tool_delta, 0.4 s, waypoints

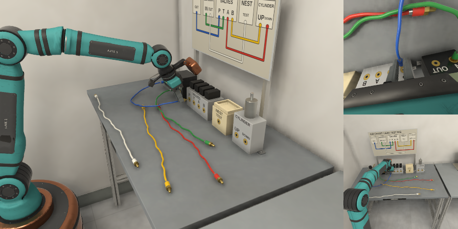R 20 506 1156, 35 92 15, -39 0 92, 13. Camera 558, -2 45 89, 100 4 0

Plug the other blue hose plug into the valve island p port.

R497500503498499497487
